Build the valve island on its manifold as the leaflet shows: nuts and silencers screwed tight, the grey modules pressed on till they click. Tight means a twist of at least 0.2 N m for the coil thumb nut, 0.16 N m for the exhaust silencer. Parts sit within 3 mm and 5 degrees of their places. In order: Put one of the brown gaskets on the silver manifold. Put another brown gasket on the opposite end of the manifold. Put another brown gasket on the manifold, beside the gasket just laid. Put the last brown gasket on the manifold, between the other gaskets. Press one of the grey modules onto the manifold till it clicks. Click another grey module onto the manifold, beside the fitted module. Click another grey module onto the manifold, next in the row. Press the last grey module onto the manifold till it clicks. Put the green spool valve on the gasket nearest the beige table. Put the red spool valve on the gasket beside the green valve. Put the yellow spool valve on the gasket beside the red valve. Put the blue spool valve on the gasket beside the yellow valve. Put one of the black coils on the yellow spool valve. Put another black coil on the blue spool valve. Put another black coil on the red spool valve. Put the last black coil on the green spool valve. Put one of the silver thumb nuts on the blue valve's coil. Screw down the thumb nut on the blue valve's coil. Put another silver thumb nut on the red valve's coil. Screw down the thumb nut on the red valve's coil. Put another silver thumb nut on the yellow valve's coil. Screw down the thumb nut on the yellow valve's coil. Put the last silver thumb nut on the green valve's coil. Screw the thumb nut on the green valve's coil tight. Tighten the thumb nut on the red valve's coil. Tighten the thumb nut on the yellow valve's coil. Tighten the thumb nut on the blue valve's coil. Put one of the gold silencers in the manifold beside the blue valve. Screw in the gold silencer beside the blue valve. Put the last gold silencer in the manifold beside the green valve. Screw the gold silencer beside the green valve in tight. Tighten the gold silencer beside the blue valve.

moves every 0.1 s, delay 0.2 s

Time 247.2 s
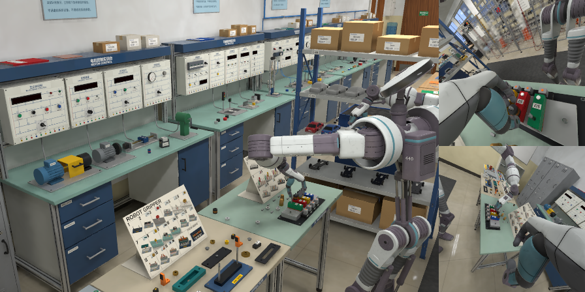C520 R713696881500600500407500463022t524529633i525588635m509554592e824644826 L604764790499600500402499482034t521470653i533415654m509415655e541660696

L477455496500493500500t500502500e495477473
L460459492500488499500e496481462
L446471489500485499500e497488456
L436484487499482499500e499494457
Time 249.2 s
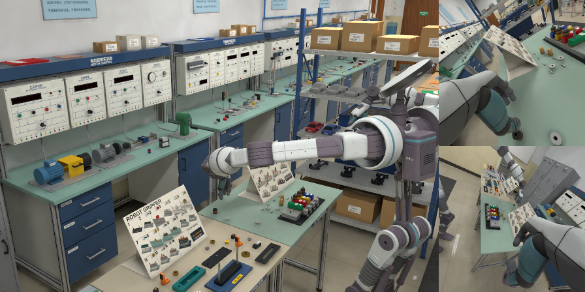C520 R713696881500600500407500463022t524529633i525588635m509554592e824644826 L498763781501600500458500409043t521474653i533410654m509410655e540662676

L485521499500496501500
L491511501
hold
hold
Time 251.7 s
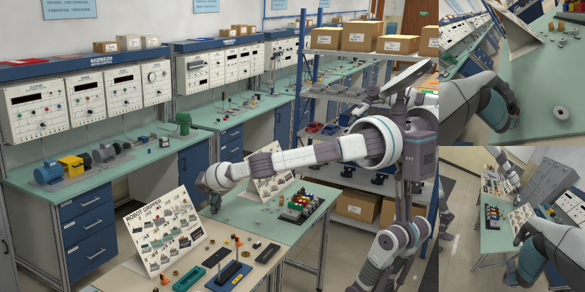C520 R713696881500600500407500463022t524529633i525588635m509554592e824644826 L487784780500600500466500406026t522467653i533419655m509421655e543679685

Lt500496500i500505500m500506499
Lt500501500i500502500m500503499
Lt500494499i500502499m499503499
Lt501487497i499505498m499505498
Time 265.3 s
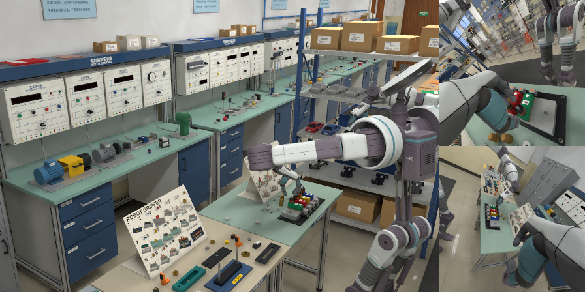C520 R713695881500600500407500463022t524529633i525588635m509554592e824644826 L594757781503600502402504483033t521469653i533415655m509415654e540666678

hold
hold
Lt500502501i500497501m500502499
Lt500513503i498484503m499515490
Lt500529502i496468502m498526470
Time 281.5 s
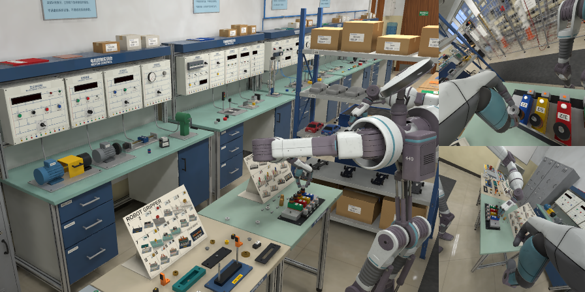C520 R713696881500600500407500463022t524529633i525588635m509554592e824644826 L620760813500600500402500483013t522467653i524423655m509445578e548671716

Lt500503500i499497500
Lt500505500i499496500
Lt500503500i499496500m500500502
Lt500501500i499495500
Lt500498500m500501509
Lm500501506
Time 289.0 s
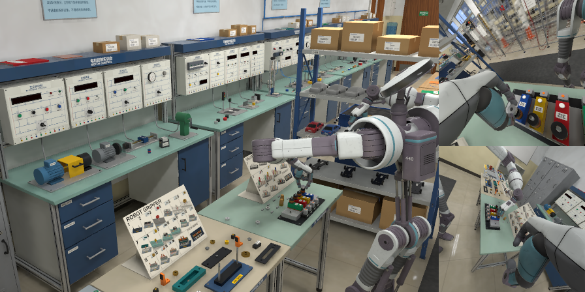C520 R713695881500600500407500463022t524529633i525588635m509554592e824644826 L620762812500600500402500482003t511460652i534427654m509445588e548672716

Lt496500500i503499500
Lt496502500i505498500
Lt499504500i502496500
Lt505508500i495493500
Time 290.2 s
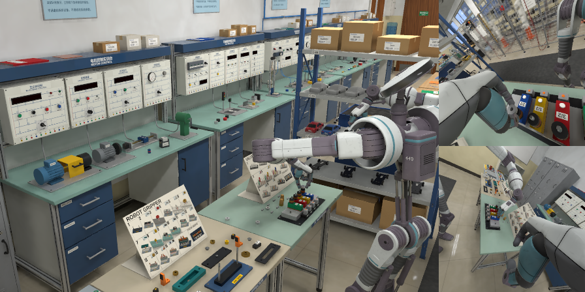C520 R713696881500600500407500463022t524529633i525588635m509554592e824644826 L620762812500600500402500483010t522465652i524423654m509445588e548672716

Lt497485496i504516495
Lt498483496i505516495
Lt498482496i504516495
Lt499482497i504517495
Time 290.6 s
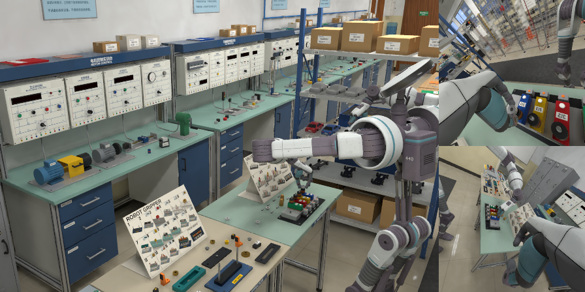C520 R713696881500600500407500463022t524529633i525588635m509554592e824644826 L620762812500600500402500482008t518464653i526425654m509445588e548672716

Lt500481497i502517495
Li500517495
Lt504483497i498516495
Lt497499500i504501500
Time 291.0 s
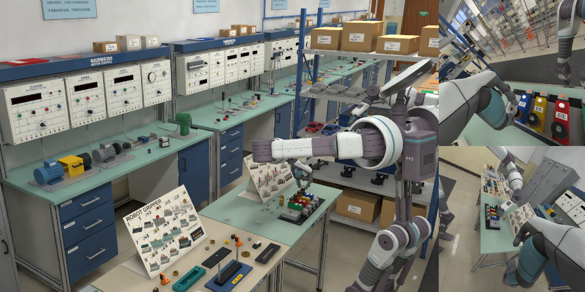C520 R713695881500600500407500463022t524529633i525588635m509554592e824644826 L620762812500600500402500482002t510460652i535428655m509445588e548672716

Lt495502500i505498500
Lt496503500i503496500
Lt502506500i498494500
Lt510509500i491491500
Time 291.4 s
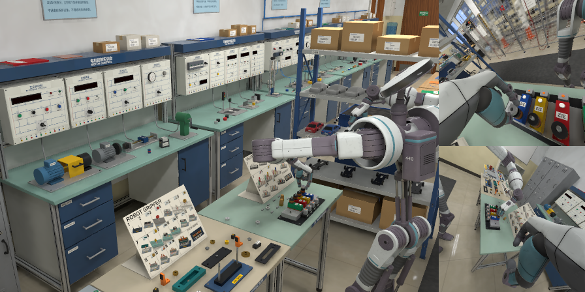C520 R713696881500600500407500463022t524529633i525588635m509554592e824644826 L620762812500600500402500482000t504458652i541430654m509445588e548672716

Lt516509500i486492500
Lt515505500i487495500
Lt509498499i492503499
Lt504489498i497511498
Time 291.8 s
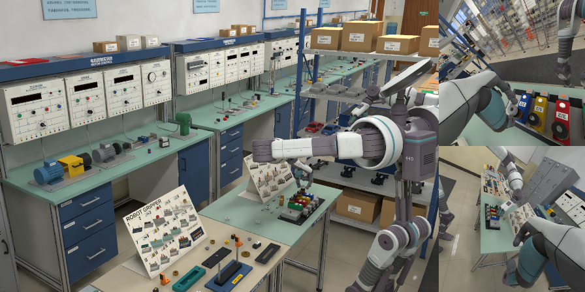C520 R713696881500600500407500463022t524529633i525588635m509554592e824644826 L620762812500600500402500483012t513466653i532421655m509445588e548672716

Lt502484497i501516496
Lt498485497i502516496
Lt498485497i503515496
Lt497485497i504515496
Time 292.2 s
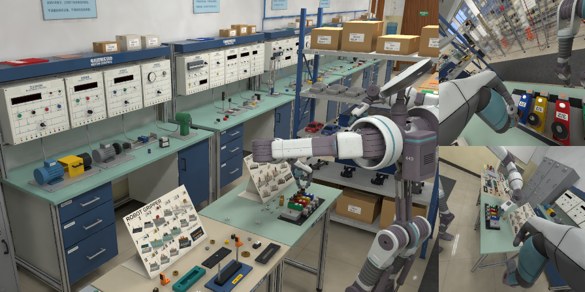C520 R713696881500600500407500463022t524529633i525588635m509554592e824644826 L620762812500600500402500483009t522464652i524423654m509445588e548672716

Lt498484496i505516495
Lt498483496i505516495
Lt499482497i504517495
Lt500482497i502517495
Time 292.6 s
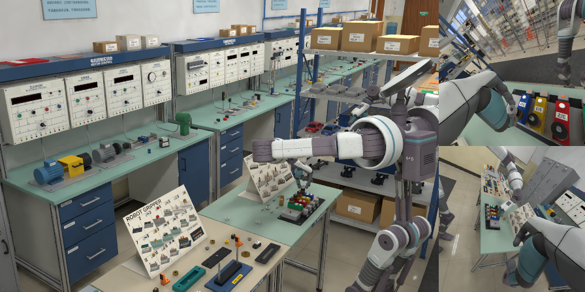C520 R713695881500600500407500463022t524529633i525588635m509554592e824644826 L620762812500600500402500482008t516463653i527425655m509445588e548672716

Lt502482497i501517495
Lt503482497i499516495
L500501501t497497500i503502500
Lt496501500i504499500
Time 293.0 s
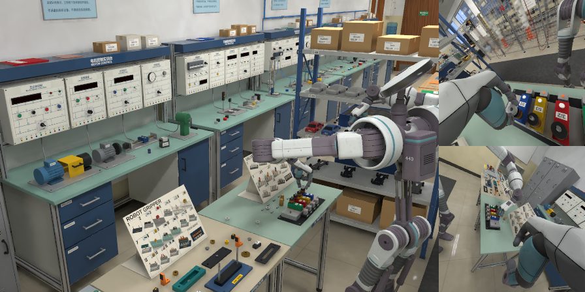C520 R713695881500600500407500463022t524529633i525588635m509554592e824644826 L620762812500600500402500482001t509459652i536429655m509445588e548672716

Lt496502500i504497500
Lt499505500i500495500
Lt506508500i493492500
Lt514509500i487491500
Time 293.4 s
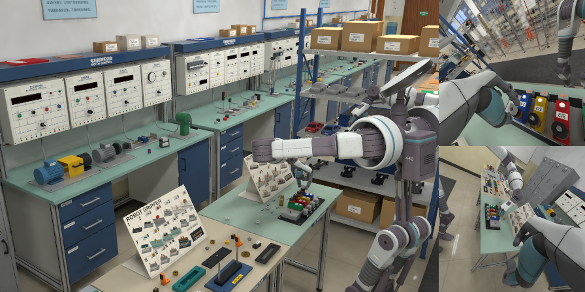C520 R713696881500600500407500463022t524529633i525588635m509554592e824644826 L620762812500600500402500483000t504458652i541430655m509445588e548672716

Lt516507500i485493500
Lt511502500i490499500
Lt506493499i496508499
Lt503485497i500515496
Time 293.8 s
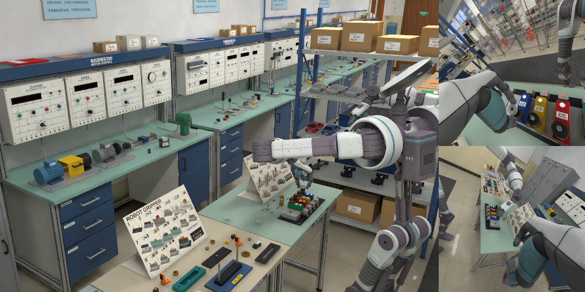C520 R713696881500600500407500463022t524529633i525588635m509554592e824644826 L620762812500600500402500483014t516467653i529420655m509445588e548672716

Lt502484497i502516496
Lt498485497i503516496
hold
Lt497485496i504516495
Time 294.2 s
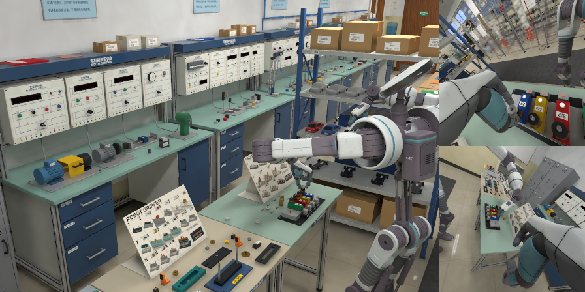C520 R713696881500600500407500463022t524529633i525588635m509554592e824644826 L620762812500600500402500483009t522464652i524423654m509445588e548672716

Lt498484496i505516494
Lt498482497i505517495
Lt499482497i503517495
Lt501481497i502517495
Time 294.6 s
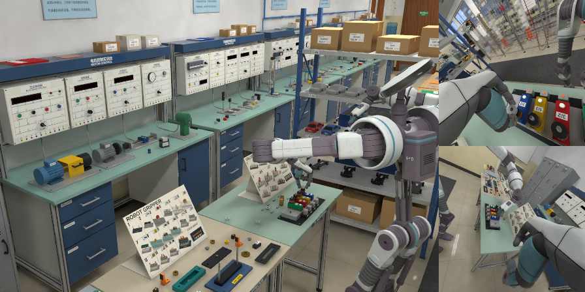C520 R713696881500600500407500463022t524529633i525588635m509554592e824644826 L620762812500600500402500482007t515462652i530425655m509445588e548672716

Lt502482497i499517495
Li498516495
Lt496500500i503501500
Lt495502500i505498500
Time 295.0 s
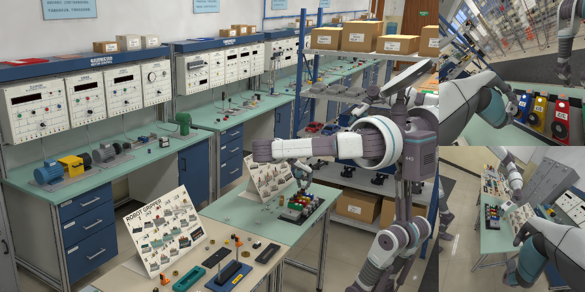C520 R713695881500600500407500463022t524529633i525588635m509554592e824644826 L620762812500600500402500482000t508457652i537429655m509445588e548672716

Lt497504500i503496500
Lt504507500i497493500
Lt511509500i489491500
Lt516509500i485492500
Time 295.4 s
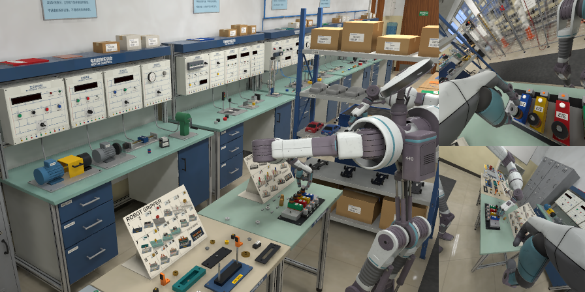C520 R713696881500600500407500463022t524529633i525588635m509554592e824644826 L620762812500600500402500483001t503459652i541429655m509445588e548672716

Lt513504500i487497500
Lt508496499i494505499
Lt504488498i499513497
Lt503484497i502516496
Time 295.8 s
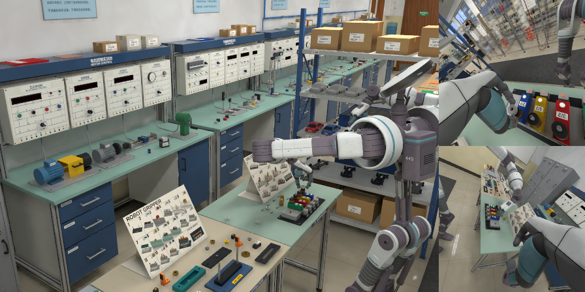C520 R713695881500600500407500463022t524529633i525588635m509554592e824644826 L620762812500600500402500483015t520468653i525420655m509445588e548672716

Lt498485497i502516496
Li503515496
Lt497485496
Lt498484496i505516495
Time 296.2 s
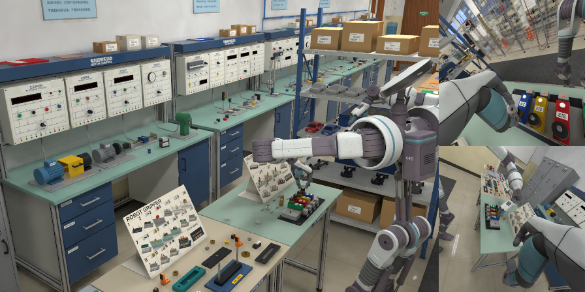C520 R713696881500600500407500463022t524529633i525588635m509554592e824644826 L620762812500600500402500483009t521464653i524424655m509445588e548672716

Lt498483497
Lt499482497i504517495
Lt500482497i502517495
Lt501482497i501518495
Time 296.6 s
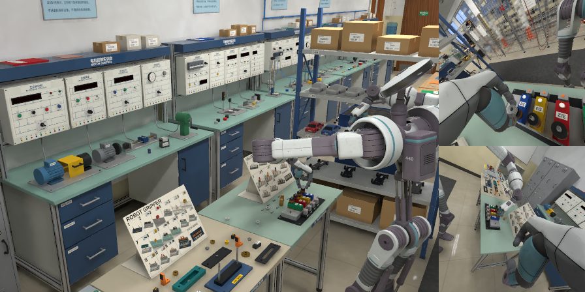C520 R713696881500600500407500463022t524529633i525588635m509554592e824644826 L620762812500600500402500482006t515462652i530425655m509445588e548672716

Lt503482498
Lt496498500i503502499
Lt495501500i504499500
Lt496503500i504498500
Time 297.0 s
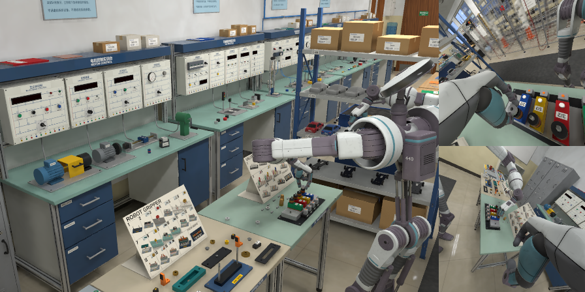C520 R713695881500600500407500463022t524529633i525588635m509554592e824644826 L620762812500600500402500482000t507457653i537430655m509445588e548672716

L500501500t501506500i500495500
Lt509509500i493492500
Lt515509500i486491500
Lt515507500i485494500
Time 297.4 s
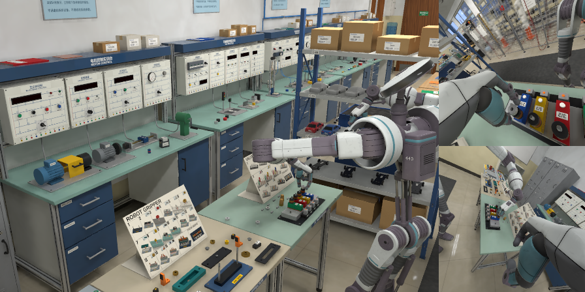C520 R713696881500600500407500463022t524529633i525588635m509554592e824644826 L620762812500600500402500483004t504461653i540427655m509445588e548672716

Lt510500499i491501499
Lt505491498i497510498
Lt503484497i501516497
Lt499485497i502516496
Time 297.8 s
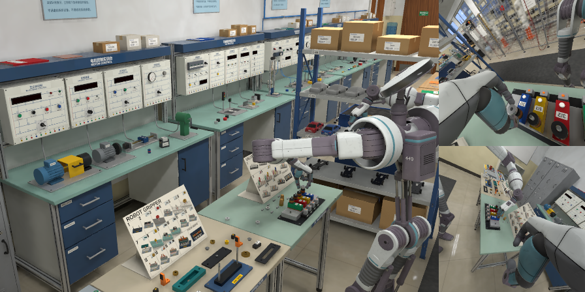C520 R713695881500600500407500463022t524529633i525588635m509554592e824644826 L620762812500600500402500483015t520468653i525420655m509445588e548672716

Lt498485497
Lt498485496i504515495
Lt498484496i505516495
Lt498483497i505516495
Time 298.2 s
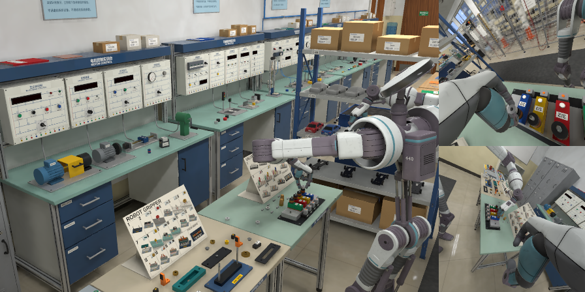C520 R713696881500600500407500463022t524529633i525588635m509554592e824644826 L620762812500600500402500482009t520464653i524424655m509445588e548672716

Lt498483497i503517495
Lt499482497i502517495
Lt501482497i501517495
Lt503482497i500517495
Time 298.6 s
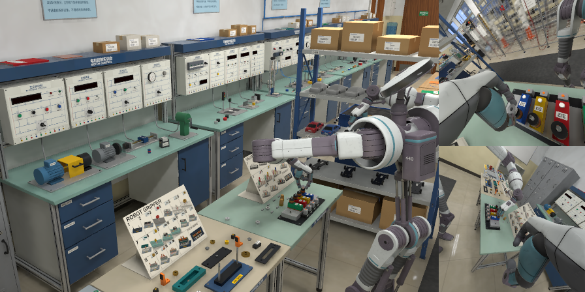C520 R713696881500600500407500463022t524529633i525588635m509554592e824644826 L620762812500600500402500482005t512461653i532426655m509445588e548672716

Lt497497500i504503500
Lt496500500i504500500
Lt495502500i504498500
Lt498504500i501496500
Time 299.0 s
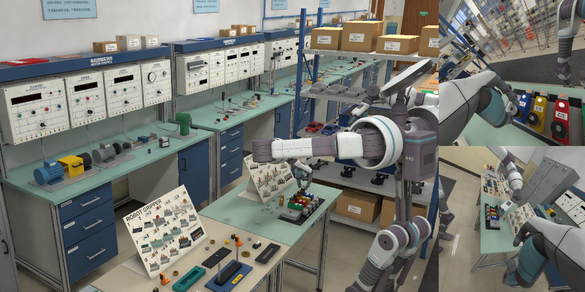C520 R713696881500600500407500463022t524529633i525588635m509554592e824644826 L620762812500600500402500482000t507457653i538431655m509445588e548672716

Lt505507500i495493500
Lt513509500i488491500
Lt516508500i485492500
Lt512503500i489498500
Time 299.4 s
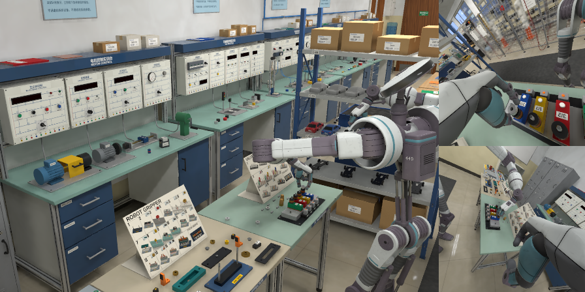C520 R713696881500600500407500463022t524529633i525588635m509554592e824644826 L620762812500600500402500483005t505461653i539426655m509445588e548672716

Lt507495499i495506499
Lt504486498i500514497
Lt502483497i501516496
Lt498485496i502516495
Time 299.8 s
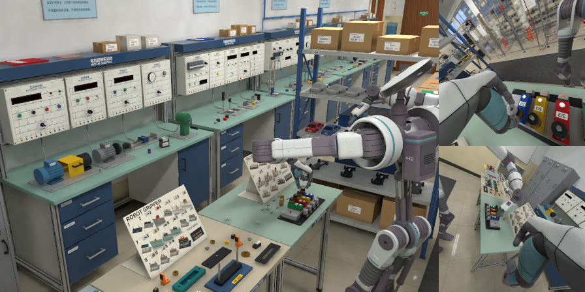C520 R713696881500600500407500463022t524529633i525588635m509554592e824644826 L620762812500600500402500483013t521466653i525421655m509445588e548672716

Li503516495
Lt497485496i504516495
Lt498484496i505516495
Lt498483497i505517495
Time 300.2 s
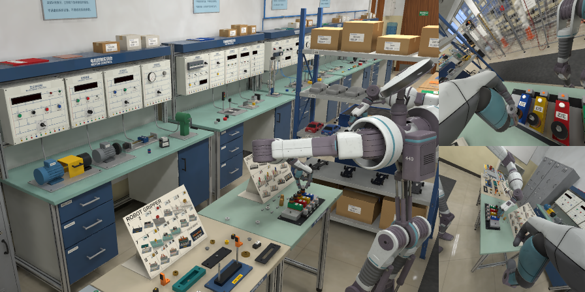C520 R713696881500600500407500463022t524529633i525588635m509554592e824644826 L620762812500600500402500482008t519463653i524424655m509445588e548672716

Lt499482497i504517495
Lt500482497i502517495
Lt502482497i500517495
Li498517495
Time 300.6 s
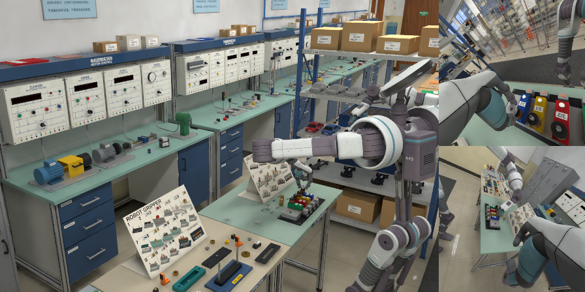C520 R713695881500600500407500463022t524529633i525588635m509554592e824644826 L620762812500600500402500482004t512461653i533427655m509445588e548672716

Lt496499500i503501500
Lt495501500i505498500
Lt496503500i503497500
Lt502506500i498494500
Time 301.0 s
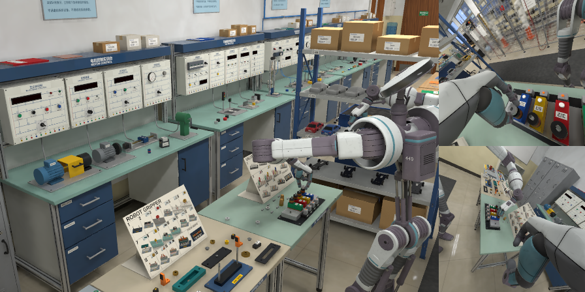C520 R713696881500600500407500463022t524529633i525588635m509554592e824644826 L620762812500600500402500482000t507457652i538431655m509445588e548672716

Lt510509500i491491500
Lt516509500i486491500
Lt514506500i487495500
Lt509498499i492503499
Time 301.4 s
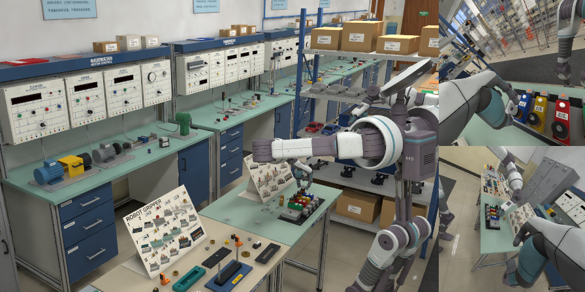C520 R713696881500600500407500463022t524529633i525588635m509554592e824644826 L620762812500600500402500483007t507463653i537424655m509445588e548672716

Lt504489498i497512497
Lt503484497i501516496
Lt498485497i502516496
Li503515496
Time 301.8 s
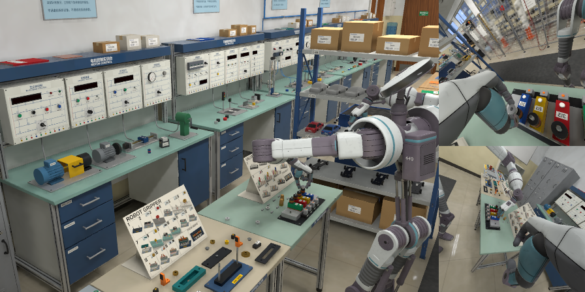C520 R713696881500600500407500463022t524529633i525588635m509554592e824644826 L620762812500600500402500483010t522465652i524423654m509445588e548672716

Lt497485496i504516495
Lt498484496i505516495
Lt498483497i505516495
Lt499482497i504517495
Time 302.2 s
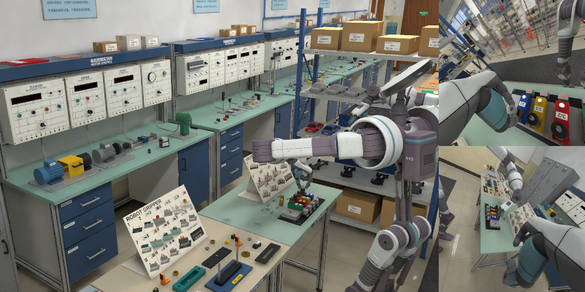C520 R713695881500600500407500463022t524529633i525588635m509554592e824644826 L620762812500600500402500482008t518463652i525424655m509445588e548672716

Lt500482497i503517495
Lt501482497i500517495
Lt503482497i498517495
Lt497498500i503502500
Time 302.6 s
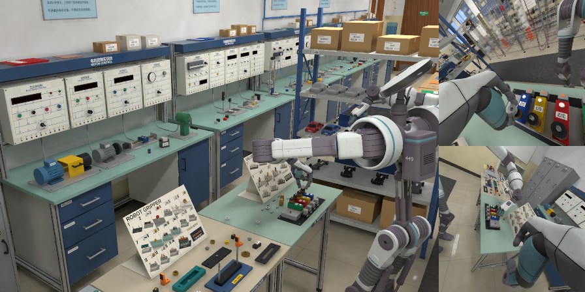C520 R713695881500600500407500463022t524529633i525588635m509554592e824644826 L620762812500600500402500482003t511460652i534427655m509445588e548672716

Lt496500500i505500500
Lt495502500i504498500
Lt499504500i500495500
Lt507508500i494492500
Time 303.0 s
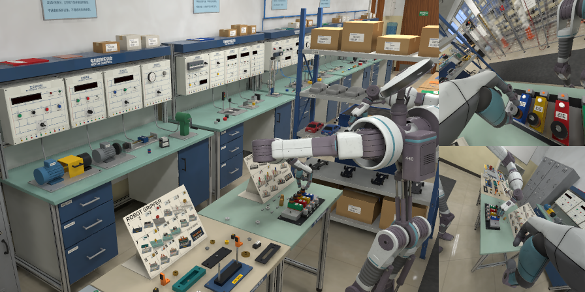C520 R713696881500600500407500463022t524529633i525588635m509554592e824644826 L620762812500600500402500482000t505458653i539430655m509445588e548672716

Lt514509500i487491500
Lt516508500i485493500
Lt511502499i490499499
Lt506493498i496508498
